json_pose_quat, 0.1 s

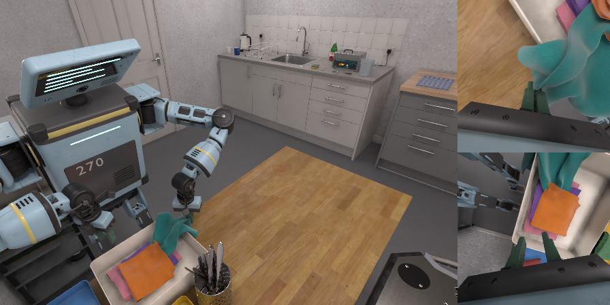R 279 -124 962, -2 11 -99, 87 50 3, 33. L 324 185 826, 0 1 -100, -78 -62 0, 3. Base. Camera 993 -214 1651, -60 59 -54, 72 70 -4
{"right": {"position": [0.279, -0.124, 0.962], "rotation": [0.037, -0.500, -0.864, -0.041], "gripper": 0.033}, "left": {"position": [0.324, 0.185, 0.826], "rotation": [0.003, -0.901, 0.434, 0.001], "gripper": 0.003}, "base": [0.000, 0.000, 0.000]}

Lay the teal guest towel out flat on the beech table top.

{"left": {"position": [0.325, 0.195, 0.833], "rotation": [0.003, -0.881, 0.473, 0.001]}}
